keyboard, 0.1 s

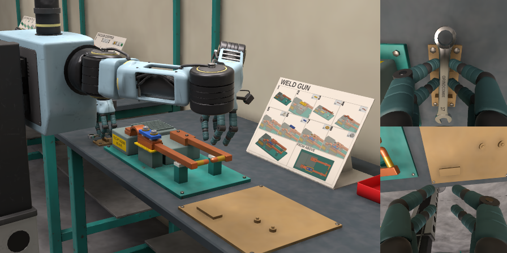R 72 414 1344, -16 98 -8, 46 0 -89, 25, tips 19 -21 131, 19 21 132, -19 20 131, -19 -20 131. L -320 583 1946, 1 100 -3, -55 3 84, 10, tips 19 14 130, 19 -12 131, -19 -13 131, -19 14 131. Base. Camera 611, 0 27 96, 100 -1 0

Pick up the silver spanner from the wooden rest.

L> d1 r19 e1 x10
